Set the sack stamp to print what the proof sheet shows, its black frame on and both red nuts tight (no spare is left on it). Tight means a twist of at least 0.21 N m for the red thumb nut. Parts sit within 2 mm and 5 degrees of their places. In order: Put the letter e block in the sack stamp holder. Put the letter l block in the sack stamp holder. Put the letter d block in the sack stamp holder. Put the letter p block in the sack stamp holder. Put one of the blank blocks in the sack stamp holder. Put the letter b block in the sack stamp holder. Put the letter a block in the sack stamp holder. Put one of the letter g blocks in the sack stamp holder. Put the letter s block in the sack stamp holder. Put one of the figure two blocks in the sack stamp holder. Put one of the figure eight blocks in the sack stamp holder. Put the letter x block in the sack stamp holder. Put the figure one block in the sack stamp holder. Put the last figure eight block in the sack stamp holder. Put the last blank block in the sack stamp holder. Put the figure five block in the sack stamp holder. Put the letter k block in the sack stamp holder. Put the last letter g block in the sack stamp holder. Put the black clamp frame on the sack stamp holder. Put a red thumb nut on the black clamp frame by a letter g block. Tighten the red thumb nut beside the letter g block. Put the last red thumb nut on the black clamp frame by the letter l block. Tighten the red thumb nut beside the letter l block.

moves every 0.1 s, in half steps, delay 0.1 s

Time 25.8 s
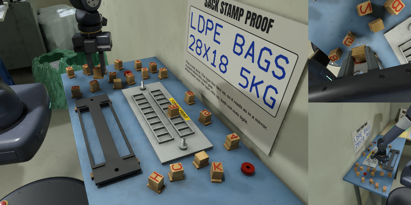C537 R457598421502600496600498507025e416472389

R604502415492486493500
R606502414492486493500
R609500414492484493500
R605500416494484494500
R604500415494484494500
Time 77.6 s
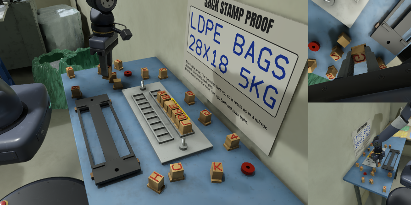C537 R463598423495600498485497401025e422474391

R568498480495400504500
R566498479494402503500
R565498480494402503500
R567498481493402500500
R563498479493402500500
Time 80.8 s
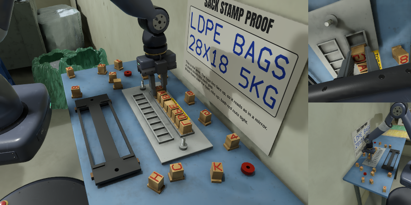C537 R504610410507600495592496538025e449488392

R498498499
R499502497505500508500
R500506496511500513514
R500506496508500510510
hold
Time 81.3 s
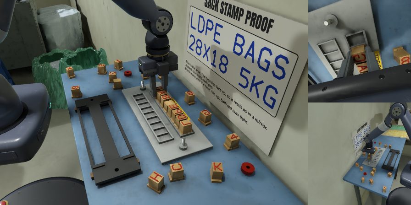C537 R505611410502600499592499538030e451489391

hold
R498496499
R500484500
R501470498
R501460498
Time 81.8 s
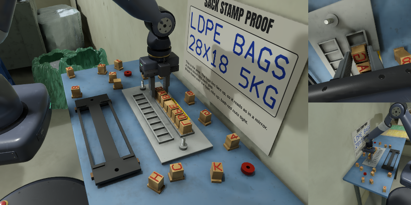C537 R505610410500600500592500538035e451489390

R498456499500500500504
R490466506500504500500
R476480516500506500500
R459490534500510500497
R442496552500516500500
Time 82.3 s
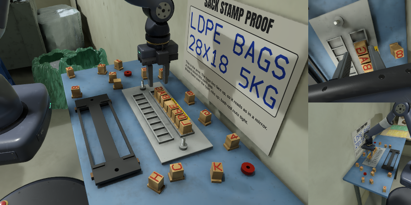C537 R503601412500600500593500536039e445485389

R425498565500522500500
R416498571500524500500
R413498572502524501500
R411502575502524501500
R411502575502526501500
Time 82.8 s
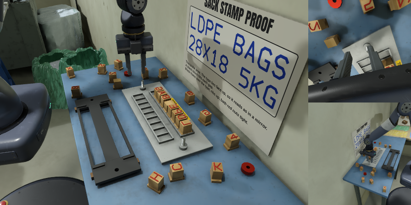C537 R483601429501600500599499517036e435481396

R413500572502526501500
R413502572502524501500
R414506570499524502500
R427512561499520502500
R442514547502516501500
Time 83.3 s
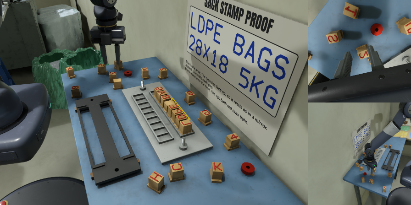C537 R459602450501600499600499493036e424480406

R460512532502512501500
R476506516502506501500
R489502507
R496500500
hold
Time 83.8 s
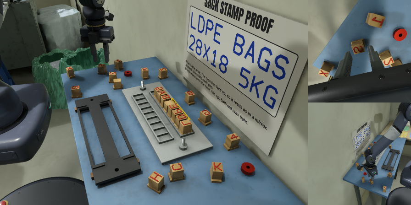C537 R450604458500600500599500484036e421481411

hold
R498510499
R498522499
R498532499
R498536499
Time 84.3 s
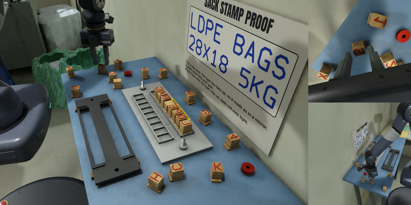C537 R449608458500600500599500485036e422483412

R497532498
R498520499500500500478
R499508497
hold
hold
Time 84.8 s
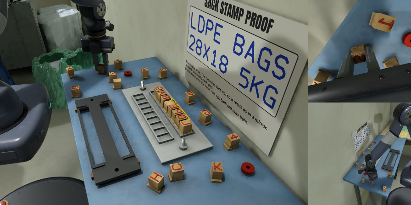C537 R449614458500600500599500485025e424486417

R500496500
R500486500
R500472500
R500454500
R500444500
R508448491498498499500
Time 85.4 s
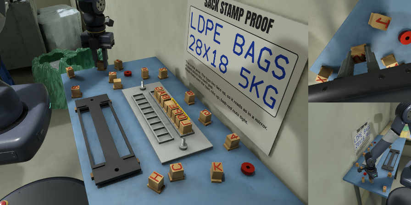C537 R449608458500600500599500485025e422483413

R522458478498494499500
R548472461497486498500
R570486444493480496500
R589494432490474494500
R600496422490470494500
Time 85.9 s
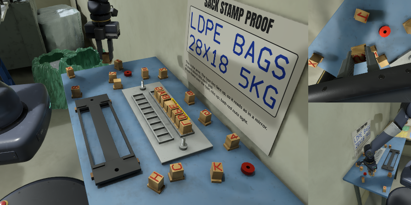C537 R458599451502600497600498494025e422479405

R603498419490470494500
R602498418489470491500
R603502417490470489500
R597504423492470490500
R581504434492474490500
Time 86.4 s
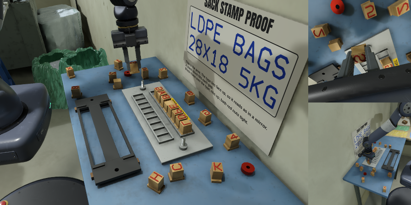C537 R486599430510599490597493522025e433481399

R564504447493480491500
R542504464497486494500
R523502481498492496500
R511500490
hold
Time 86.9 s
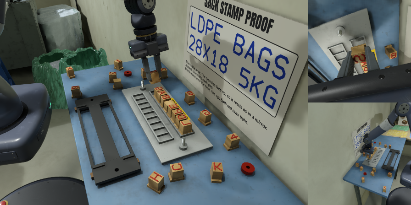C537 R501600417517598487592489539025e439483395

hold
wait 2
R497512498
R498526496
R500532496
R502528497
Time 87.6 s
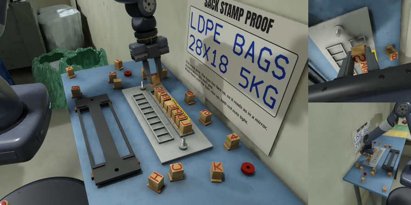C537 R502603417517598487591489539025e441484396

R501522498
R498514499
R496508500
R493506500502500501500
R497506498509500512500
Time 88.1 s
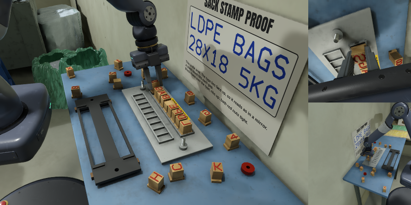C537 R502608417517598487592489539025e444487397

R500508496516500521500
R500506496513500517500
hold
hold
hold
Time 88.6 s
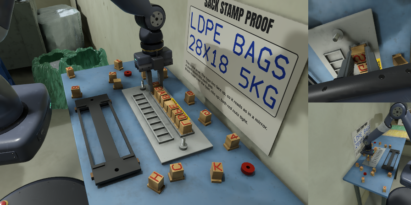C537 R502610417507600495592496538025e447488395

R499502497505500508500
R501506498510500515514
R501504498507500511510
hold
hold
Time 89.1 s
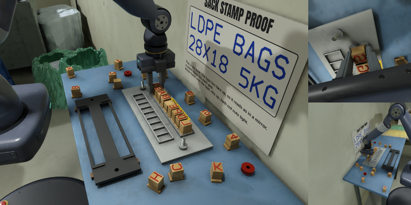C537 R502611417500600499592500538033e450490394

hold
R499486497
R499472497
R498460496
R497458498500500500504
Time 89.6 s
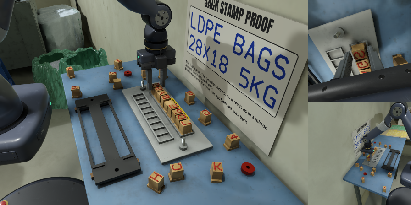C537 R502607416500600499592500538035e448488393

R488466505500502500500
R476480514500506500497
R454490526500512500500
R435496539500516500500
R417500551502518501500
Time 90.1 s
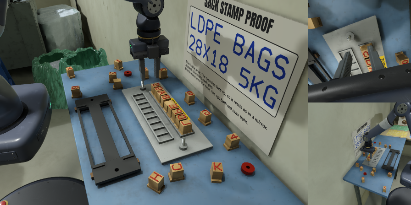C537 R495601421500600499595500532036e442484393

R407500559502522501500
R403502561500522500500
R404506560500522500500
R419510547502520501500
R436512537502516501500
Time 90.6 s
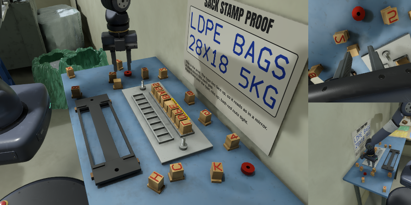C537 R470602437500600499599500513036e430480399

R458510524502510501500
R473506514
R488502505502502501500
R496500500
R499500497500500500500
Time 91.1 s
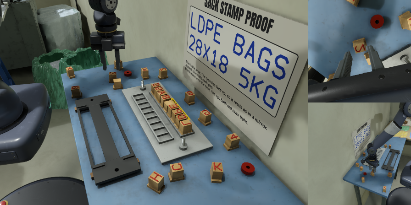C537 R462604441500600500600500506036e426479403

hold
hold
R500510500
R502522501
R502534501
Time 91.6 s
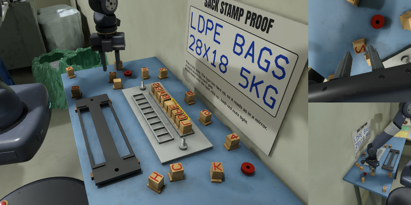C537 R462606442500600500600500506036e427480403

R501538498
R501532498
R500520500500500500478
R500510500
hold
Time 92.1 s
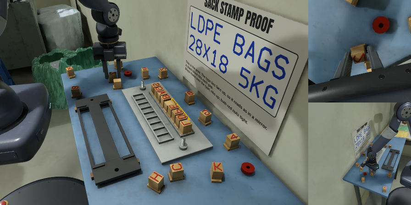C537 R462614442500600499600500506030e431484408

hold
R499496497
R499486497
R498472499
R498456499
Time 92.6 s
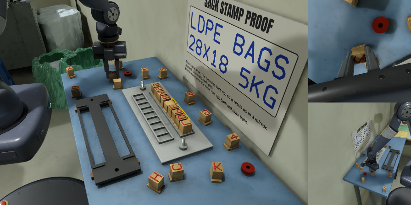C537 R462612442500600500600500506025e431484408

R500448496500502500500
R504450486502510501500
R510460476502522501500
R524472456503544502500
R538484436503564502500
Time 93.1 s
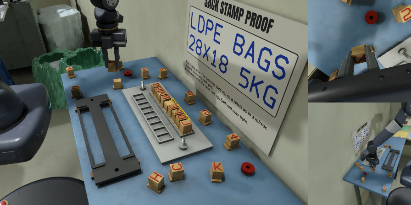C537 R464600439500600501600501494025e425478400

R546492418506580501500
R548498407507590500500
R550498404505594499500
R553498403505596499500
R550498404505594496500
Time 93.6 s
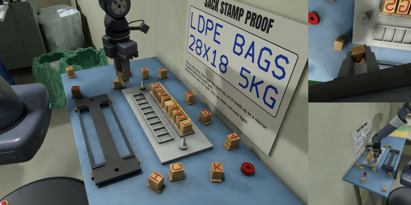C537 R477599416502600507565504424025e428475388

R552498401506596494500
R551500405504594493500
R554500404503596495500
R552500408501594494500
R551500409500594493500
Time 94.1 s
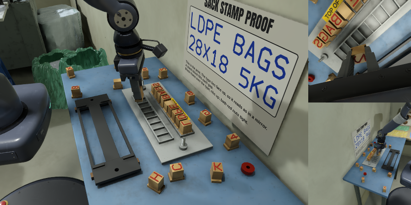C537 R491599390512599506481508402025e431475377

R551500409498596492500
R550500411498592492500
R547502424498580492500
R536504442496562495500
R525504461495542497500
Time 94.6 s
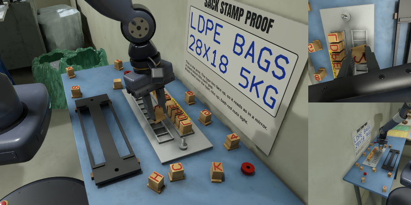C537 R504599367518598492416511447025e437477371

R515502479498524496500
R506500490499512497500
hold
hold
hold
hold
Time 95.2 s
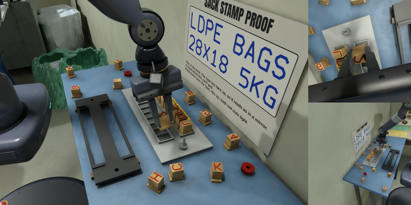C537 R507600363518598487409512461025e440479370

hold
R499498502
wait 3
R497514501
R497528501502500501500
R500534500
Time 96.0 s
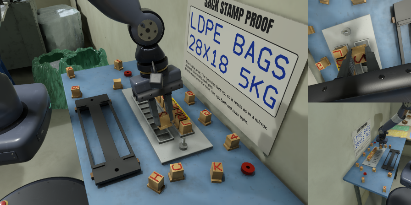C537 R507601364518598487409512461025e441480370

R501530498
R501522498
R500514500
R497508501
R495504501501500503500
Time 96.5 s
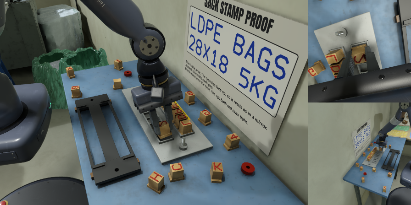C537 R507608364517598488409511461025e446483370

R496508500509500512500
R498512499516500521500
R498510499513500517500
hold
hold
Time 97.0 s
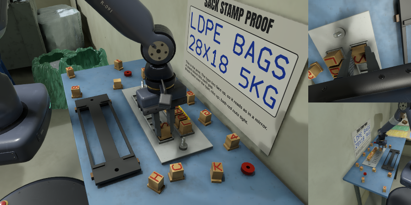C537 R507609363507600495408504462025e450485368

hold
R499496502493500489500
R502484501484500479500
R502486501489500484500
R500498500
